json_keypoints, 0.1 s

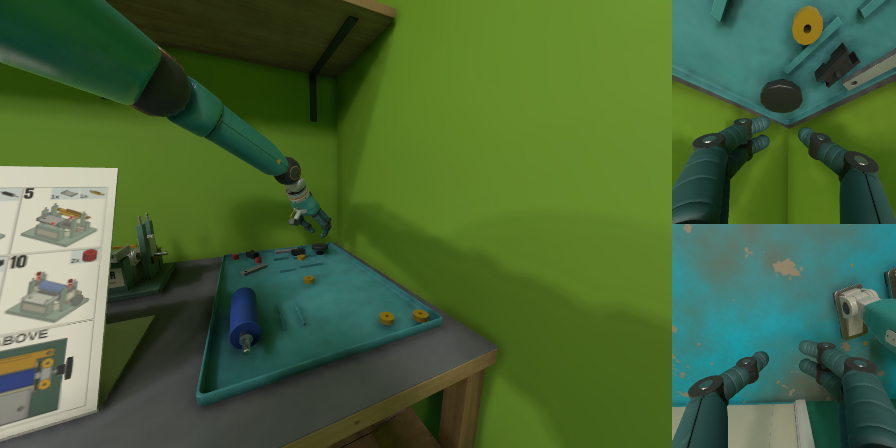R -83 -336 347, 0 0 -100, 34 94 0, 33, tips 0 -26 146, 12 24 147, -12 24 147. L 630 627 886, 58 19 -79, -31 95 0, 31, tips 0 25 146, 12 -23 147, -12 -24 147. Base. Head 46 11. Camera 171 67 1048, 68 70 -19, 72 -70 0
{"right": {"points": [-82.8, -336.4, 466.5, -91.9, -361.2, 346.5, -73.9, -311.7, 346.5], "thumb": [0.0, -25.5, 145.6], "index": [11.5, 24.3, 146.6], "middle": [-11.5, 24.3, 146.6]}, "left": {"points": [560.1, 604.3, 980.9, 622.0, 651.3, 886.0, 637.6, 602.9, 885.9], "thumb": [0.0, 24.5, 145.5], "index": [11.5, -23.3, 146.9], "middle": [-11.5, -23.6, 146.7]}, "base": [0.0, 0.0, 0.000], "head": [0.801, 0.192]}

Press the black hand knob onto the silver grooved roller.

{"right": {"points": [-83.1, -336.4, 466.7, -92.0, -361.4, 346.7, -73.8, -311.4, 346.7], "thumb": [0.0, -25.8, 145.7], "index": [11.5, 24.5, 147.1], "middle": [-11.5, 24.5, 147.1]}, "left": {"points": [560.5, 604.8, 967.6, 622.7, 652.2, 873.1, 638.4, 603.5, 872.8], "thumb": [0.0, 25.1, 145.4], "index": [11.5, -23.4, 146.8]}, "base": [-0.1, 0.0, 0.000], "head": [0.801, 0.191]}
